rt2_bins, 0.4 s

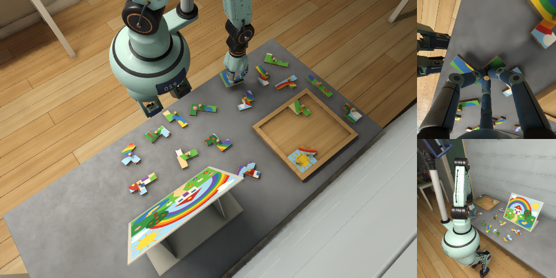R 207 202 53, 1 0 -100, 100 -1 1, 7, tips 0 -11 147, 11 6 146, -11 6 147. Base. Camera 681 -294 932, -34 25 -91, 63 78 -2

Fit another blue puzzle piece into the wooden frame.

0 160 125 149 128 129 75 255 128 128 128 128 128 128 128 128 128 128 128 128
